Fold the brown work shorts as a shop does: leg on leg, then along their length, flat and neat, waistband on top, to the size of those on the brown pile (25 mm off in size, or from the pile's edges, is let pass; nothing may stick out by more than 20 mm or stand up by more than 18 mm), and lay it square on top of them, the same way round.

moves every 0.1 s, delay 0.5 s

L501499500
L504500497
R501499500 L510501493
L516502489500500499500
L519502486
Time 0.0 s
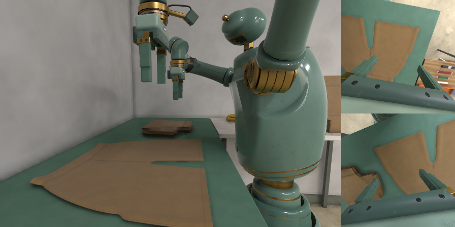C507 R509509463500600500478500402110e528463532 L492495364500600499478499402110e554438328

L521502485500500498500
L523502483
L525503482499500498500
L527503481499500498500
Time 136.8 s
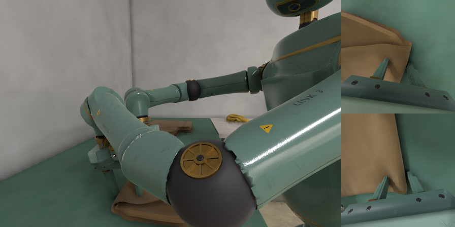C507 R481563404515598489402516515050e525499459 L475562361518598512402516514050e510523300

R501502500500500499496 L501501500500500499496
R502502499 L502502500
R503501499500500498495 L504502500500500498493
R504501499
R503501500499500498495 L503501499499500498495
R504502499499499497500 L504502499499500497500
R503501499500500498496 L504501499500500497496
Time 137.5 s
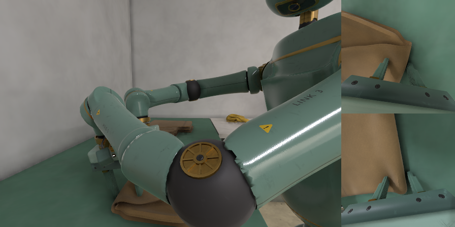C507 R481563404515598489403517515046e525499459 L475562361518598512402517514046e510523300

R504501499500500498500 L504502499500500498500
R504501500500500498495 L504502499499500498495
R504502500500500498500
R503502499500500498495 L504501500500500498495
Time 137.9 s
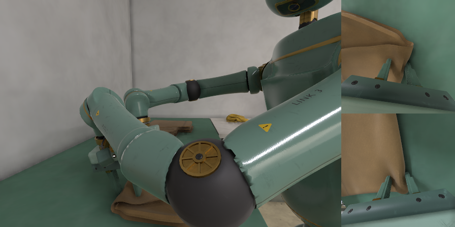C507 R482563404518598488403519515037e525500459 L476562361521597511403519514037e510522300

R503501499499500498500 L504502499500500497500
R503501500499500498496 L503502499500500498495
R504501500500500498500 L503501500499500498500
R504501499500500499494 L504501500499500499495
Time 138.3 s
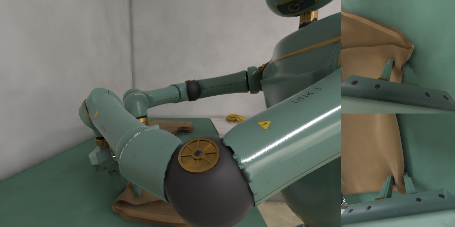C507 R483563404521597488404522514029e524499458 L477562361524597510404522514029e509522300

L504501499
R503502500500500500494 L504502499500500500494
R503502500
R503502500500500500495 L502502499500500499495
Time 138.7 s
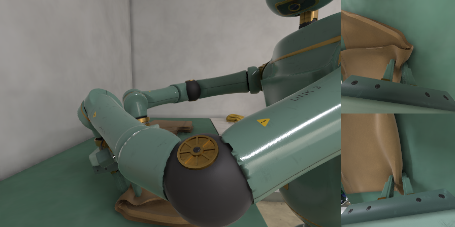C507 R484563404523596487404525514021e524500458 L478562361526596511404525514021e509521300

hold
R502502500500499500495 L502502500500500500500
hold
L501502499500500500496
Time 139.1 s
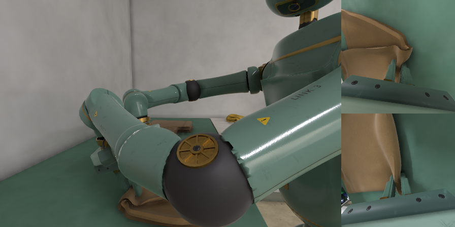C507 R485562403524596487404526514014e525500459 L479562361527596510404525514014e509521300

R501502500 L501502499
L501502499500500500504
hold
R501501500
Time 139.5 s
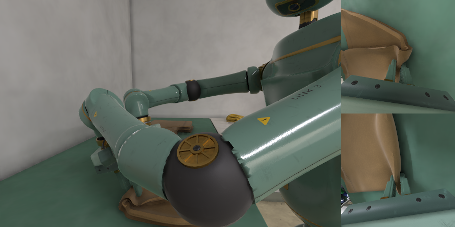C507 R485562403524596487404525514013e525499459 L479562361527596510404526514012e509521300

hold
R501502500
R501502500501500500504
hold
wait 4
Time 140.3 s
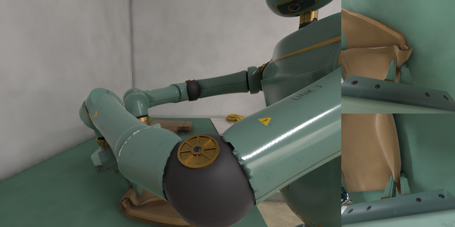C507 R485562403524596487404526514012e525499459 L479562361527596511404526514012e509521299

R502498500 L502497499
R504493500500500501500 L503493499500500501500
R505489500500500502500 L504490499500500502500
R504487500500500502504 L505487499500500502504
R504486500500500502500 L505485499501501502500
R505485499501500503504 L504485499501501502500
R506484499 L505485499501500503500
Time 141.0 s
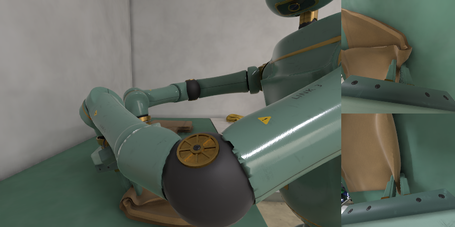C507 R486561403523596488404525514011e525498459 L479560360526596511404525514011e509520298

R506483500500500502500 L507484499
R507483500500500502500 L507483498501500502500
R509482500500500502500 L508482498500500502500
R510482499500500502500 L509482498500500502500
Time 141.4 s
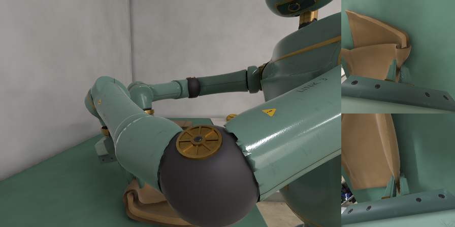C507 R487556403520597488403522514010e525496461 L481555360524596511404522515011e508518296

R510481499501500502500 L510481499501500502500
R511480499501500502500 L511480499501500502500e499491493
R512481499500500502500 L512480498
R513480499500500502500 L513480498500500502500
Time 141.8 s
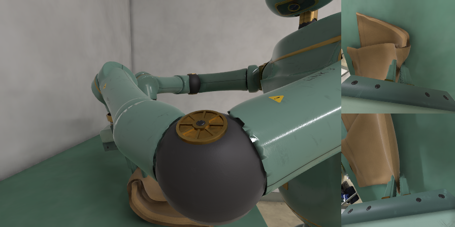C507 R490548402516598488403518514010e527492465 L484548359519597513403518514011e508513292

R514479499501500502500 L513479498500500502500
R515479499501500502500 L514479498501500502500
R514479499500500502500 L514479498501500502500
R514479499500500502500 L514478498501500502500
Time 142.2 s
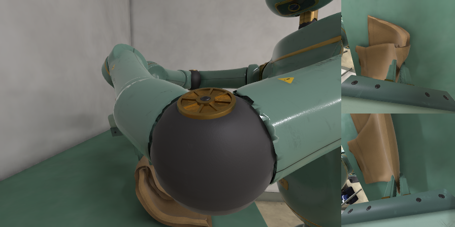C507 R494541402513599489402515514010e527488467 L488540359516598514402514514011e507510289

R514479499501500503500 L514478498501501502500
R514479499501500503500 L513478498501500502500
R514479499501500502500 L513478498501500502500e500487496
R514478499500500502500 L513478498501500503500
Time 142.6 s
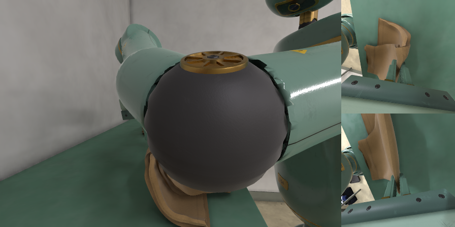C507 R500531401509599489402511514010e529483470 L494531358512598515402510514011e507503285

R514479499500500503500 L513479498502500503500
R513479499501500503500 L514479498502500502500
R513480499501500502500 L513479498501500502500
R513480499501500502500 L513480498501500502500
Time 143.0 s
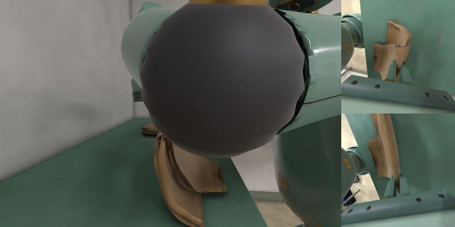C507 R506522400505599490401507515010e531478471 L500521357509598517401507515011e507496283

R513481499501500502500 L513480498502500502500
R513481499500500502500e502491499 L512480498502500503500
R513482499500500502500e502492499 L512481498
R512482499501500502500e502491500 L512481498501500502500
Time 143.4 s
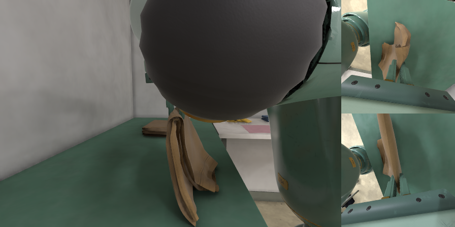C507 R511513399501600491401502515010e532472472 L505513357505598520401502515011e507489280

R512483499501500502500 L511482498501500502500
R511484499501500502500 L511483498501500502500
R511485500500500502500 L510484498501500502500
R511485499500500502500 L509485498502500502500
